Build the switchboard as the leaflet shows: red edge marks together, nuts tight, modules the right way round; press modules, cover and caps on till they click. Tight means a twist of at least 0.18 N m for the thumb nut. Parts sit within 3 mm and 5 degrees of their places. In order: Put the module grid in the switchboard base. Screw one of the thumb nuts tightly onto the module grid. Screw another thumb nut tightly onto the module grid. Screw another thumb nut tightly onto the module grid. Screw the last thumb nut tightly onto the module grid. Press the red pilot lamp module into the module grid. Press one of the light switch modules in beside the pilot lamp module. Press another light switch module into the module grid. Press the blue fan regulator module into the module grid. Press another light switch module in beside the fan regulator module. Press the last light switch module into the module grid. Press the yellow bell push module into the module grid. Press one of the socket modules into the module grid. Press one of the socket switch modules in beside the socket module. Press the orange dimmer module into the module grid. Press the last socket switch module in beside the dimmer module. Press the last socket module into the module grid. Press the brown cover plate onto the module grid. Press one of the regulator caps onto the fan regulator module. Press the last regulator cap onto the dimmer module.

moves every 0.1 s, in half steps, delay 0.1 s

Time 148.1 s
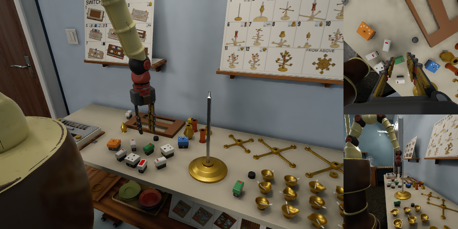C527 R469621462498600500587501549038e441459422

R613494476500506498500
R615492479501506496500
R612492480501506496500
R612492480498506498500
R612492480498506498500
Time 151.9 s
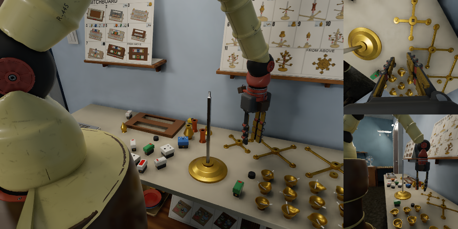C527 R574619430500600500592500540038e519471387

B491449500
B492453500
B493458500
B494465500
B495472500
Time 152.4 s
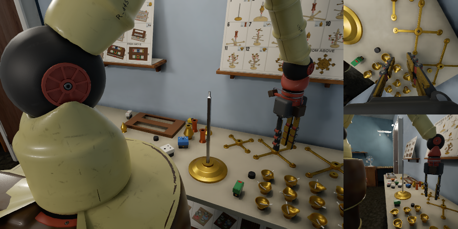C527 R596619419500600500592500540038e540471377

B497480500
B498487500
hold
hold
hold
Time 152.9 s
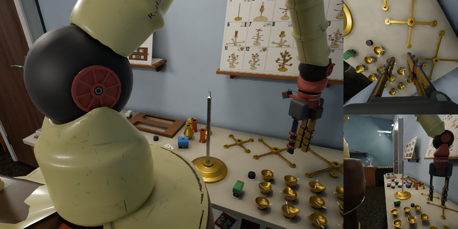C527 R603619416500600500592500540038e545471375

R509498496
R524500491
R550504488500502500500
R570506486500504500500
R592506482
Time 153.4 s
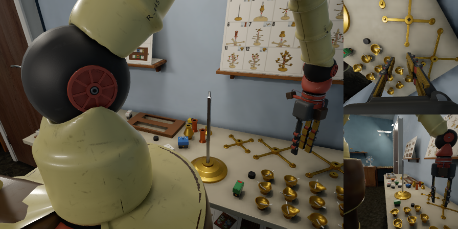C527 R607620415500600500592500540038e548474374

R600508480500504498500
R600512480500504498500
R587518483500504498500
R564526487
R540532492500502498500
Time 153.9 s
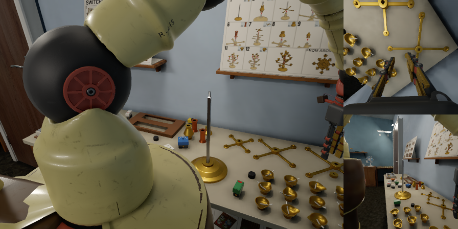C527 R634625411499600500593501536038e561493370

R517534495
R502532498
R496524499
R496514499
hold
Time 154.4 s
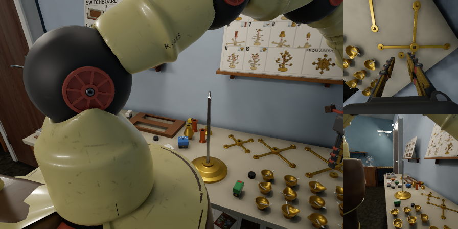C527 R638633410499600500594501535038e563500370

hold
R498496500
hold
hold
R498502498
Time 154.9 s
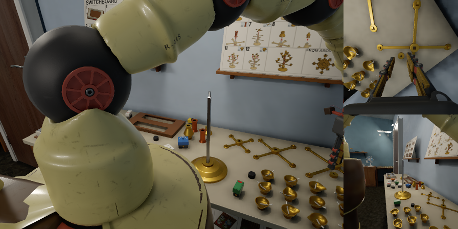C527 R638634410500600500594500535038e564501370

R498510498
R500524498
R500532498500500498500
R498534498
R498528500
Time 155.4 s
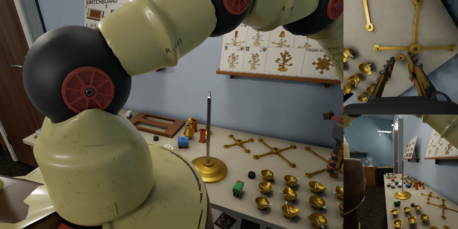C527 R638640410500600500594500535038e564505371

R496516499
R496508499
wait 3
R496496497500500500477
hold
hold
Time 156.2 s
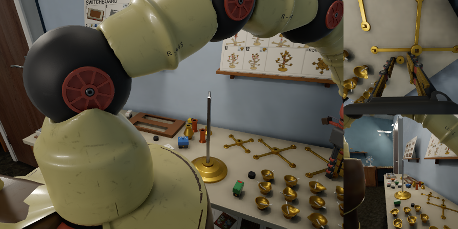C527 R639644410500600500594500535038e565509371

hold
hold
hold
hold
hold
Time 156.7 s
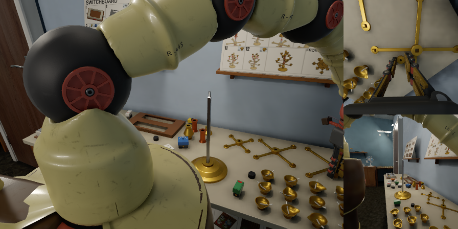C527 R638644410500600500594500535024e565509371

R498490500
R496482499
R496468499
R496454497
R498452498
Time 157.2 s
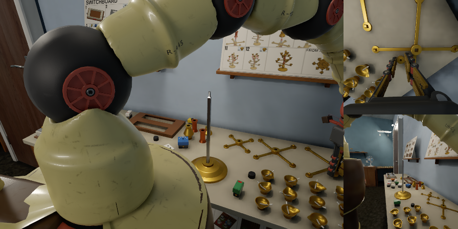C527 R638640410500600500594500535024e564504371

R498460500
R496476499
R498486500
hold
hold
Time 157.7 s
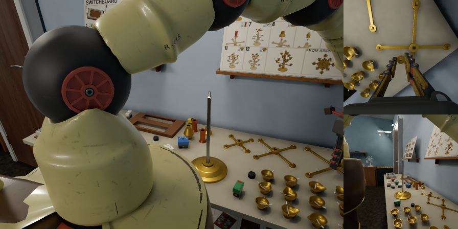C527 R638634410500600500594500535024e564501371

hold
hold
hold
R499494496
hold
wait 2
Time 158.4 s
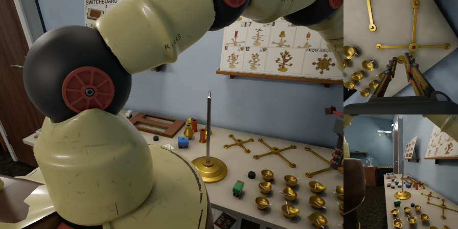C527 R639634410500600500594500535024e564501370

R496488499
R496480499
R494464501500496500500
R485454503500490500500
R469448510500474500500
R448454514500456500500
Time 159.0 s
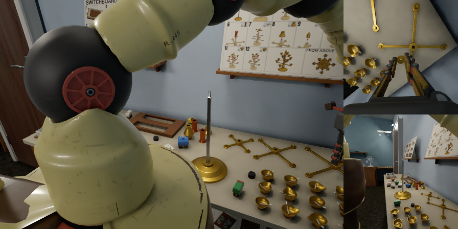C527 R638628410500600500592500538024e562495370

R426466523500438500500
R408476528500424502500
R400482530500414502500
R400484530500412502500
R411486526500422502500
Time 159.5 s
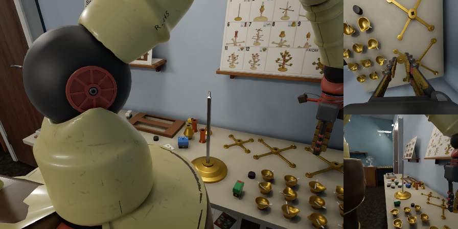C527 R616620417501600500550499587024e550478375

R426490521500434502500
R448492516500454502500
R463494509500472502500
R483494503500486500500
hold
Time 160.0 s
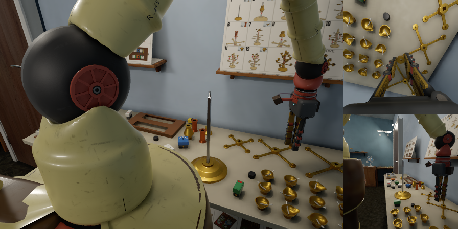C527 R602619421500600500509500600024e544473377

hold
hold
hold
B500502500
B502511500
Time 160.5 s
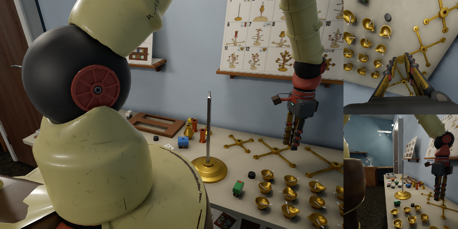C527 R602619421500600500507500600024e544473378

B504523500
B506536500
B507547501
B509556501
B510562501
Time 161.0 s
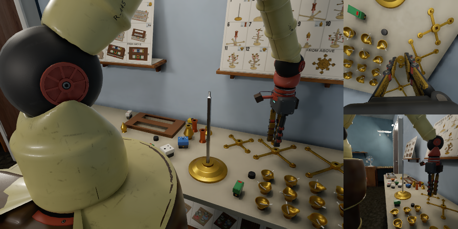C527 R583619430500600500506500600024e525472386

B511566501
B511567501
B510566501
B509562501
B509555501
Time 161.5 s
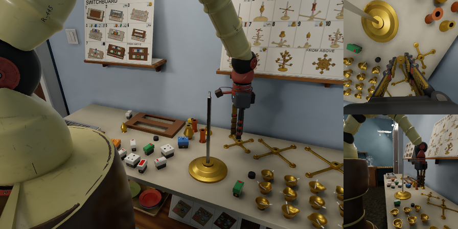C527 R552619445500600500506500600024e495473401

B508546501
B506536501
B503523501
R501496496 B501510500
hold
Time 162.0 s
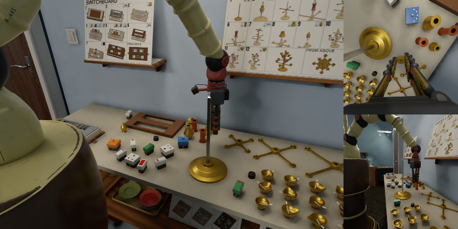C527 R537619452501600500506500600024e481473408

hold
hold
R493496503500500500500
R491494502
hold
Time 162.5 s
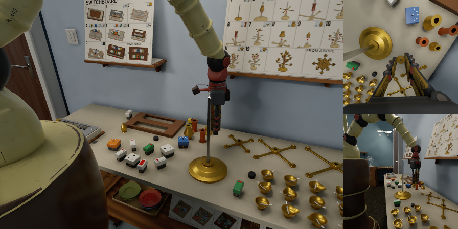C527 R538619452500600500506500600024e481473408

hold
hold
hold
hold
R485496503500490500500
